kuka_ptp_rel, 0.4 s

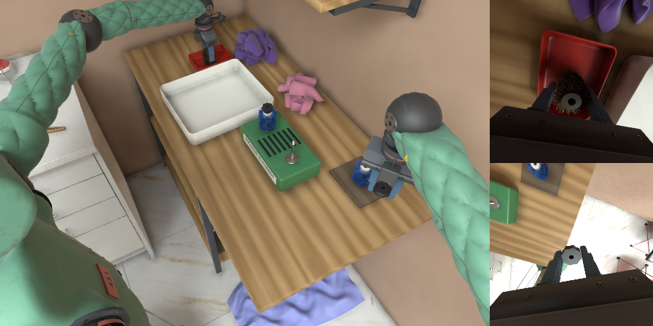R joints 92 55 -79 116 -84 101 -136, 690 -252 311, 1 0 -100, 30 -95 0, 34. L joints 93 48 -119 46 111 -72 -21, 944 699 50, 0 0 -100, -27 -96 0, 57. Torso joints 654. Camera 191 -406 974, 40 48 -78, 74 -67 -4

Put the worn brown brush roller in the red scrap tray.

R: PTP_REL {A1 0.00, A2 0.05, A3 0.01, A4 0.05, A5 0.01, A6 -0.01, A7 0.01}
R: GRIP(24.4)
L: PTP_REL {A1 -0.04, A2 0.07, A3 0.05, A4 0.07, A5 0.03, A6 0.01, A7 -0.03}
L: GRIP(71.6)
